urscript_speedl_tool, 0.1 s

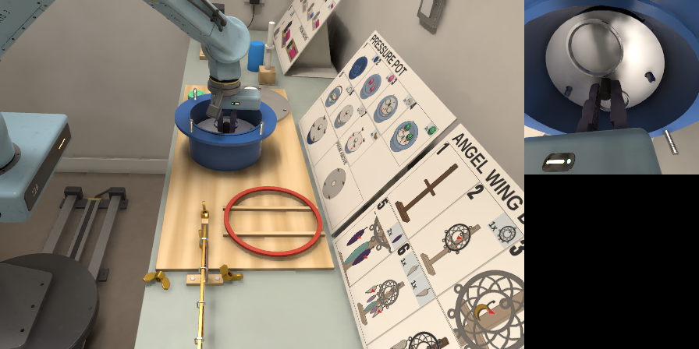R -49 472 792, 0 100 0, -100 0 -8, 15. Base. Camera 549, 5 60 79, 100 -8 0

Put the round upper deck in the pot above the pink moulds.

speedl(in_tool([0.000, 0.000, 0.012, 0.00, 0.00, 0.00]), a=5)
rq_move(141)
set_base([0.000, 0.000, 0.00])
